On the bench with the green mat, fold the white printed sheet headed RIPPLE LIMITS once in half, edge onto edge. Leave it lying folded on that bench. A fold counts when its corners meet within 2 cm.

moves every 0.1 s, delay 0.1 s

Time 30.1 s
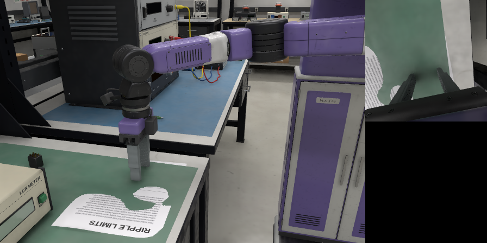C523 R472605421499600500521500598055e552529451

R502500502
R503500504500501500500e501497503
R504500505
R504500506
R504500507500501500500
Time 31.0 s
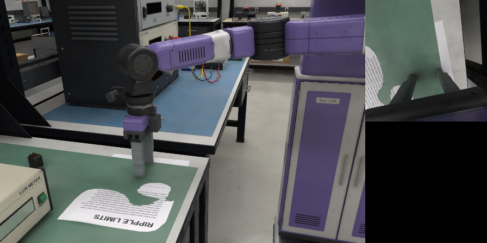C523 R474605425499600500523500597055e554528454

R505500509500501500500
R505500509
R506500509500501500500
R506500509
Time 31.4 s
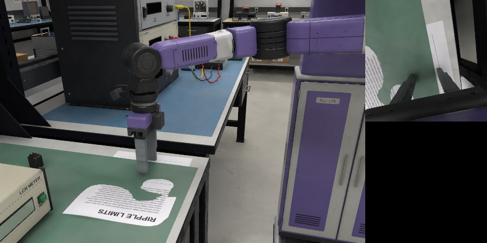C523 R476605429499600500524500597055e556529457

R505500510500501500500
R504500510
R504500509500501500500
R505499508
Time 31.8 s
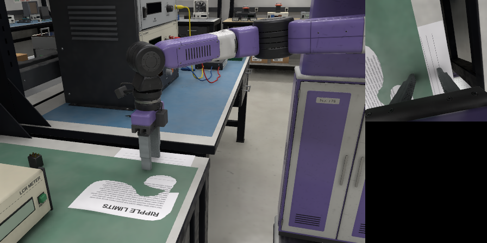C523 R478605433499600500525500597055e558529460

R506499508500501500500e505496506
R505498508500501500500
R504499508500501500500
R504500507
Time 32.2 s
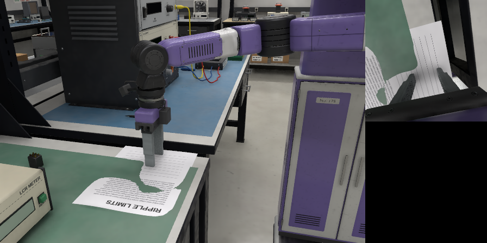C523 R480605437500600500527500596055e561528462

R504499507
R503499505500501500500
R502499504
hold
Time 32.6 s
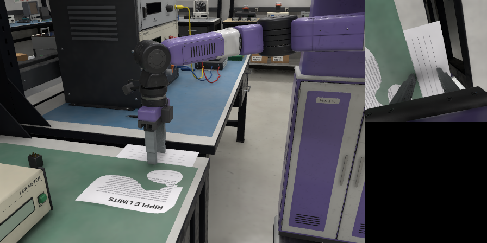C523 R481605439500600500528500596055e562528464

R501499501
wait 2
R501497501
R501495501
R501492501500500501500
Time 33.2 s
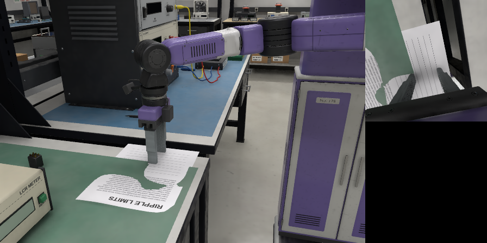C523 R481605440500600500528500596055e562528464

R501491501499500501500
R501491501499500501500
R501492501499500501500
R501492500498500502500
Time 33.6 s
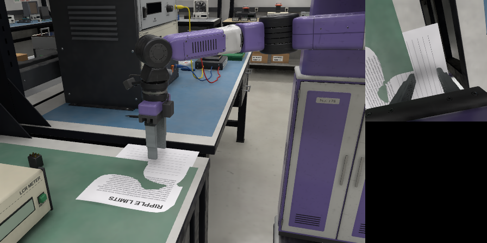C523 R481602441499600499528501596055e563527466

R501492500497500503500
R501493501496500504500
R502493502496500505500
R502493503495499505500
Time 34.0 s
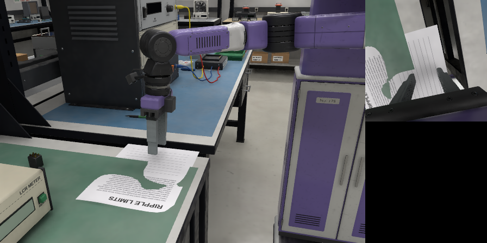C523 R481599441494600495528506596055e567527469

R502492504494499506500
R502493503494500507500
R502494503493500507500
R501495504492500508500
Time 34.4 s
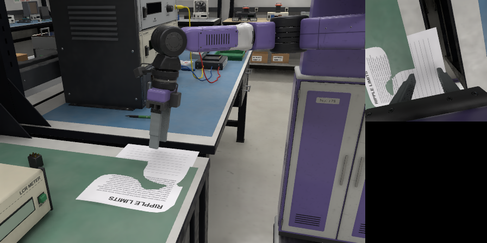C523 R482597442485598487526516595055e574529475

R501495504492501508500
R502496504493502507500
R501498504493501507500
R501499504492501508500
